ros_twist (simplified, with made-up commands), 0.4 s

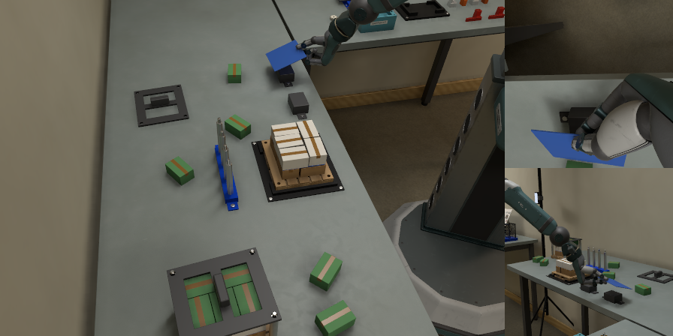R -50 -643 88, -23 -93 -30, 17 26 -95, 0, tips 15 38 125, 17 50 125, 6 44 69. Base. Camera 1048 -412 769, -65 -23 -72, -32 95 -1

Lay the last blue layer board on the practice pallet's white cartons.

twist: {linear: {x: -0.001, y: 0.001, z: 0.040}, angular: {x: 0.00, y: 0.00, z: 0.00}}
gripper: {position: 0.000}
thumb: {thumb_x: 0.000, thumb_y: 0.000, thumb_z: 0.000}
index: {index_x: 0.000, index_y: 0.000, index_z: 0.000}
middle: {middle_x: 0.000, middle_y: 0.000, middle_z: -0.009}
cmd_vel: {linear: {x: 0.000, y: 0.000}, angular: {z: 0.000}}
